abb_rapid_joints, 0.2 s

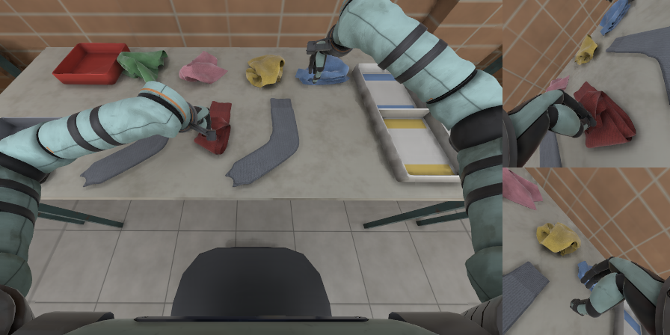R joints 82 52 -48 86 82 -94 75, 672 -187 121, 0 0 -100, 100 0 0, 31, tips 13 18 104, 18 61 105, 3 61 105. L joints 68 56 -50 127 78 -108 104, 503 127 59, 0 0 -100, -99 13 0, 0, tips 10 -44 100, 17 -37 102, 2 -43 104. Torso joints 155. Base. Head 0 49. Camera 195 0 445, 46 0 -89, 0 -100 0
T_ROB_R: MoveAbsJ [81.7,51.9,-47.8,86.1,81.8,-94.3,75.3], vmax, fine, tool0;
T_ROB_R: g_MoveTo 30.6;
T_ROB_R: Set_thumb [12.9,17.8,104.0];
T_ROB_R: Set_index [17.6,60.9,105.0];
T_ROB_R: Set_middle [3.3,61.2,105.0];
T_ROB_L: MoveAbsJ [67.7,56.2,-50.0,127.0,78.1,-107.9,104.0], vmax, fine, tool0;
T_ROB_L: g_MoveTo 0.0;
T_ROB_L: Set_thumb [10.4,-44.4,100.0];
T_ROB_L: Set_index [17.1,-37.4,102.4];
T_ROB_L: Set_middle [2.3,-43.5,104.5];
Set_torso [154.7];
Set_base [0.0,0.0,0.0];
Set_head [0.0,48.7];

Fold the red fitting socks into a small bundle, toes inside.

T_ROB_R: Set_thumb [13.0,17.7,104.0];
T_ROB_R: Set_middle [3.3,61.1,105.0];
T_ROB_L: MoveAbsJ [66.7,56.1,-50.5,127.6,76.7,-107.5,104.3], vmax, fine, tool0;
T_ROB_L: Set_thumb [16.4,-61.0,89.4];
T_ROB_L: Set_index [16.0,-25.2,95.1];
T_ROB_L: Set_middle [4.0,-35.5,99.9];
Set_base [-0.1,0.0,0.0];
